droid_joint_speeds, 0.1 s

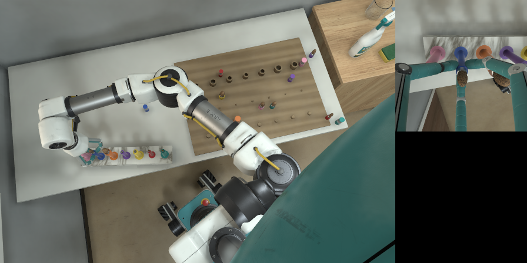R joints 84 -3 -88 67 -98 91 46, 498 185 122, -1 -2 -100, -92 -40 2, 11, tips 0 -11 198, 11 7 198, -10 6 198. Torso joints 382. Base. Camera 91 1 1212, 20 -16 -97, -62 -79 0

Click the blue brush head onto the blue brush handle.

[0.03, 0.01, 0.02, 0.04, 0.02, 0.03, 0.03, 0.88, 0.000, 0.000, 0.000, 0.000, 0.000, 0.000, 0.000, 0.000, 0.000, 0.001, 0.000, 0.000, 0.00]
